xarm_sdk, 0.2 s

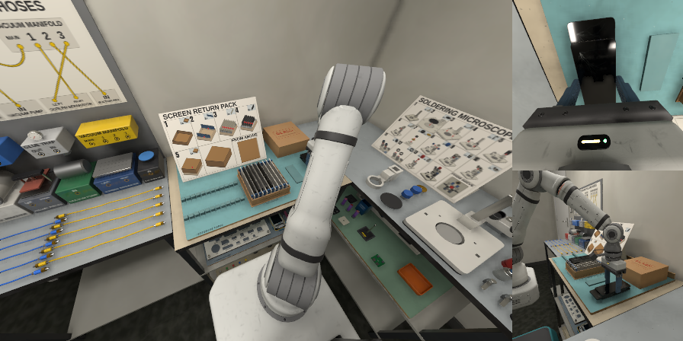R 446 -378 43, 0 0 -100, 0 100 0, 67. Base. Head -23 46. Camera -3 119 612, 64 -27 -72, -39 -92 0
arm.set_servo_cartesian([446.0, -378.2, 42.6, 179.8, 0.1, 179.7])
arm.set_gripper_position(519)
base.move(0.0, 0.0, 0.0)
head.move(-22.9, 46.4)

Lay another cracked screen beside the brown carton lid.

arm.set_servo_cartesian([446.1, -378.2, 49.3, 179.8, 0.1, 179.7])
arm.set_gripper_position(474)
